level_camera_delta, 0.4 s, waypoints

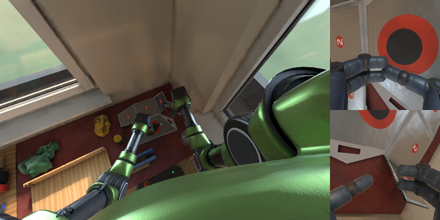R 22 861 440, -48 86 19, -78 -52 35, 32, tips 0 -25 129, 12 25 130, -12 24 130. L -104 929 363, -3 85 53, 24 52 -82, 0, tips 0 4 126, 12 -4 129, -12 -5 129. Base. Camera 967, 0 89 46, 100 0 0

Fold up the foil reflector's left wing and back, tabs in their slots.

R468525448495527504485t500508500i500492500m500492500 L427472505502469512524t500520503i500482501m500482501 B500499500
